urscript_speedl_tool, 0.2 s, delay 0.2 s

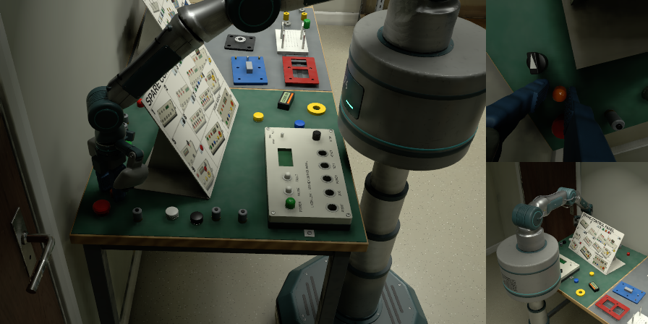R -266 899 942, 0 100 0, 76 0 -64, 32. Base. Camera 911, 3 64 77, 100 -4 0

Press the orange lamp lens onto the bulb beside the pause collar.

speedl(in_tool([0.000, 0.000, 0.000, 0.00, 0.00, 0.00]), a=5)
rq_move(255)
set_base([0.000, 0.000, 0.00])
